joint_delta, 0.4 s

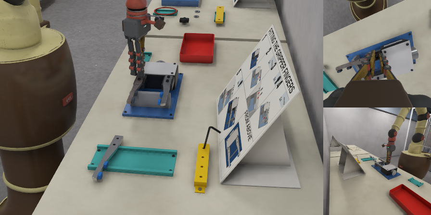R joints -10 1 39 111 -1 29 -165, 445 71 92, 0 -1 -100, 8 100 -1, 14. Torso joints 254. Base. Camera 984 -1097 691, -32 80 -50, 93 36 -1

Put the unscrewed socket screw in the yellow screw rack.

R500499499499505503677500 B500500500
